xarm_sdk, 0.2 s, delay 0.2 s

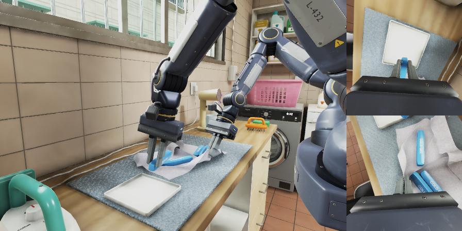R 450 -7 40, 20 51 -83, 93 -37 0, 2. L 510 260 86, 17 9 -98, 97 16 18, 17. Base. Camera 187 697 305, 51 -84 -17, -86 -52 1
right.set_servo_cartesian([449.8, -7.0, 40.2, 180.0, -33.5, 68.6])
right.set_gripper_position(15)
left.set_servo_cartesian([510.0, 259.7, 86.4, 169.6, -3.5, 99.9])
left.set_gripper_position(131)
base.move(0.0, 0.0, 0.0)

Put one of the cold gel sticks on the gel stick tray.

right.set_servo_cartesian([444.4, -9.2, 33.5, 179.7, -31.7, 69.1])
right.set_gripper_position(3)
left.set_servo_cartesian([500.6, 323.4, 72.6, 157.4, -0.9, 90.5])
left.set_gripper_position(77)
base.move(-0.1, 0.0, 0.0)
